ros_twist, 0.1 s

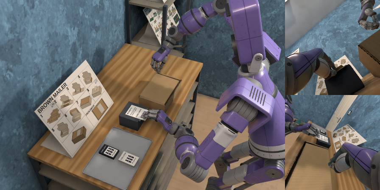R 552 -154 979, 5 11 -99, 43 89 12, 0, tips 15 48 122, 22 50 125, 6 48 124, -12 51 121. L 502 119 899, 96 1 -27, -27 0 -96, 0, tips 16 -41 124, 21 -52 124, 5 -53 125, -12 -51 122. Base. Camera 66 1130 2067, 30 -66 -68, -91 -41 0

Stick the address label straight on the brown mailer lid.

right_twist: {linear: {x: 0.000, y: 0.000, z: 0.000}, angular: {x: 0.00, y: 0.00, z: 0.00}}
right_gripper: {position: 0.000}
right_thumb: {thumb_x: 0.000, thumb_y: 0.000, thumb_z: 0.000}
right_index: {index_x: 0.000, index_y: 0.000, index_z: 0.000}
right_middle: {middle_x: 0.000, middle_y: 0.000, middle_z: 0.000}
right_ring: {ring_x: 0.000, ring_y: 0.000, ring_z: 0.000}
left_twist: {linear: {x: -0.005, y: -0.001, z: 0.026}, angular: {x: 0.00, y: 0.00, z: 0.00}}
left_gripper: {position: 0.000}
left_thumb: {thumb_x: 0.000, thumb_y: 0.000, thumb_z: 0.000}
left_index: {index_x: 0.000, index_y: 0.000, index_z: 0.000}
left_middle: {middle_x: 0.000, middle_y: 0.000, middle_z: 0.000}
left_ring: {ring_x: 0.001, ring_y: 0.009, ring_z: -0.012}
cmd_vel: {linear: {x: 0.000, y: 0.000}, angular: {z: 0.00}}
